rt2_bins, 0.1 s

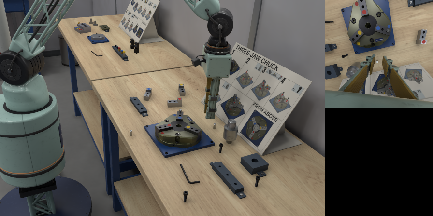R 666 -420 83, -1 0 -100, 34 94 0, 30. Base. Camera 53 -1352 717, 35 79 -50, 92 -39 3

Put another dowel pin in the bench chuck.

0 132 126 125 128 127 143 212 128 128 128
